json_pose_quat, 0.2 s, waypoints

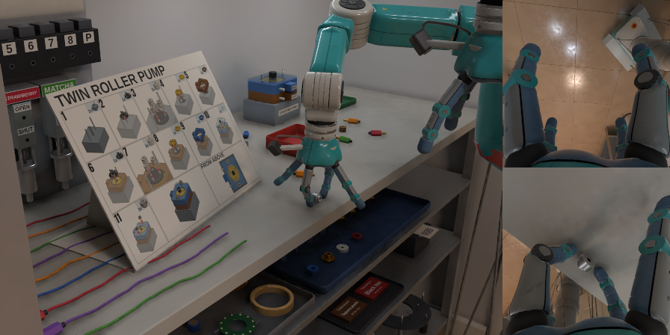R 482 -127 12, 0 0 -100, -73 -68 0, 34, tips 0 -24 123, 92 0 112, 0 23 123, -94 0 111. L 418 280 266, 0 0 -100, 0 -100 0, 126, tips 0 73 123, 73 0 123, 0 -73 123, -73 0 123. Base. Camera 808 845 484, -18 -91 -37, -98 19 1
{"right": {"position": [0.482, -0.127, 0.012], "rotation": [0.001, -0.918, 0.397, -0.001], "gripper": 0.034, "thumb": [0.000, -0.024, 0.123], "index": [0.092, 0.000, 0.112], "middle": [0.000, 0.023, 0.123], "ring": [-0.094, 0.000, 0.111]}, "left": {"position": [0.418, 0.280, 0.266], "rotation": [0.000, 1.000, 0.001, -0.001], "gripper": 0.126, "thumb": [0.000, 0.073, 0.123], "index": [0.073, 0.000, 0.123], "middle": [0.000, -0.073, 0.123], "ring": [-0.073, 0.000, 0.123]}, "base": [0.000, 0.000, 0.000]}

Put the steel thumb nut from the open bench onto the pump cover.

{"right": {"position": [0.482, -0.127, 0.011], "gripper": 0.019, "thumb": [0.000, -0.015, 0.123], "index": [0.096, 0.000, 0.108], "middle": [0.000, 0.014, 0.123], "ring": [-0.096, 0.000, 0.108]}, "left": {"position": [0.419, 0.280, 0.265], "rotation": [0.000, 1.000, 0.000, -0.001]}, "base": [-0.001, 0.000, -0.001]}
